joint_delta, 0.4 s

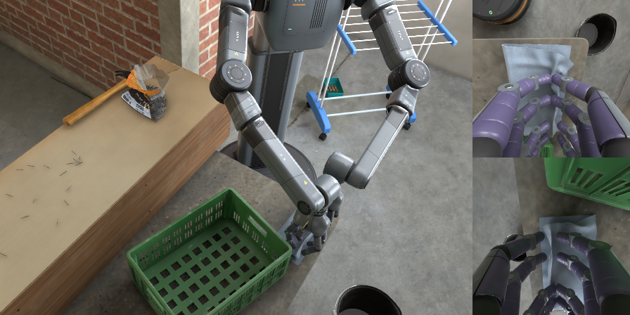R joints 76 21 -106 50 -96 64 -8, 733 -128 39, 10 -10 -99, -73 -68 0, 18, tips 22 -20 176, 22 18 175, -22 18 175, -22 -18 175. L joints 60 17 -82 64 -116 69 90, 644 -43 29, 9 -9 -99, 73 68 0, 0, tips 22 9 174, 22 -9 174, -22 -7 174, -22 7 174. Torso joints 762. Camera 1405 -593 1354, -62 19 -76, 22 97 7

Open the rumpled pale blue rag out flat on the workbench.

R499492502490501501497518t500492500i500510501m500510501r500490501 L497497499494498495498500t500491496i500514494m500512494r500488494
